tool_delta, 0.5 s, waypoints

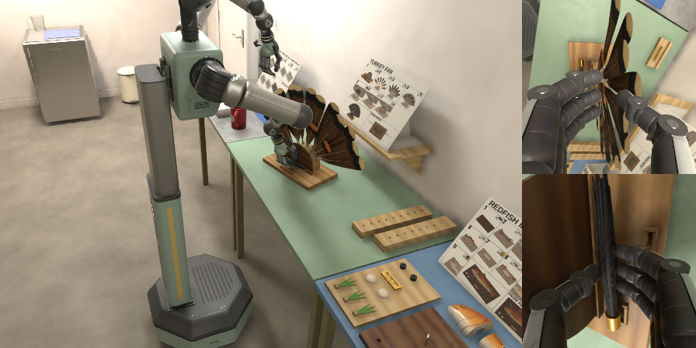R 164 1054 1741, 44 87 20, -65 47 -60, 16, tips 0 -17 144, 23 15 146, 0 16 146, -23 15 146. L 66 653 1897, 19 97 15, 75 -24 61, 15, tips 0 17 145, 23 -16 146, 0 -16 147, -23 -16 146. Base. Camera 1120, 1 54 84, 100 -1 0

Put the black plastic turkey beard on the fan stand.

R499502502500500500485t500513495i500492497m500492497r500492497 L500500500500500500501t500500500i500500500m500500500r500500500 B500500500
